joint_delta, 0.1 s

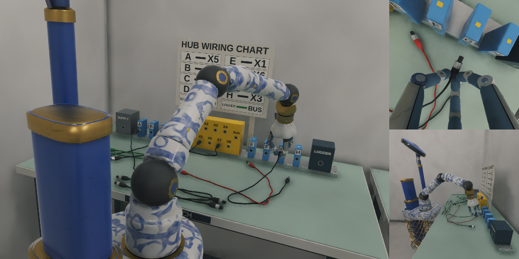R joints -8 47 -38 67 39 63 52, 684 -104 94, 26 5 -96, 11 -99 -3, 7, tips 0 -16 146, 7 8 144, -5 6 143. Torso joints 472. Base. Camera -480 -447 545, 80 51 -31, 55 -83 6

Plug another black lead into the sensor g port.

R495525504509514458493493t500515493i487489491m511491492 B500500500
